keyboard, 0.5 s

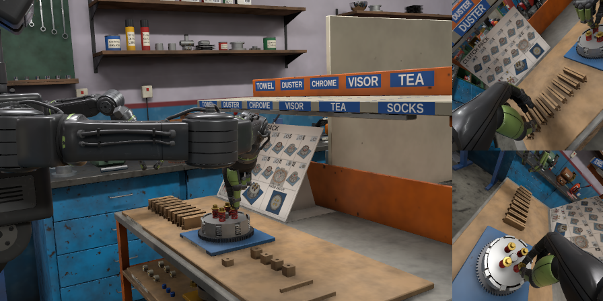R 7 289 1138, 0 100 0, -29 0 96, 0, tips 14 36 124, 16 55 126, 6 43 67, -10 40 59, -22 40 54. L -242 226 1397, -1 100 -2, -97 -2 -26, 21, tips 15 -29 125, 24 -65 126, 6 -64 125, -10 -41 66, -21 -39 59. Base. Camera 398, -1 14 99, 100 5 0

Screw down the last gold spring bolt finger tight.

R> e39 middle 0 0 -2 ring 0 1 -1 little -1 1 -2
